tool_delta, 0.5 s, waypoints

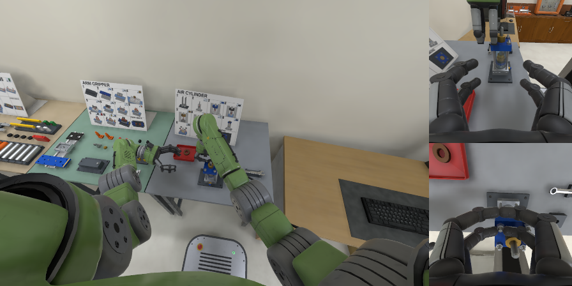R -35 694 404, 0 100 0, 100 0 -8, 0, tips 18 -7 129, 18 5 129, -18 11 131, -18 -12 131. L -192 683 387, 96 26 -14, -14 0 -99, 72, tips 18 44 147, 18 -44 147, -18 -43 147, -18 44 146. Base. Camera 843, 0 81 59, 100 0 0

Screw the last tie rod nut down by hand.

R501501502500500499515t500492501i500511501m500505500r500496500 L500500500500500500499t500500500i500500500m500500500r500500501 B500500500
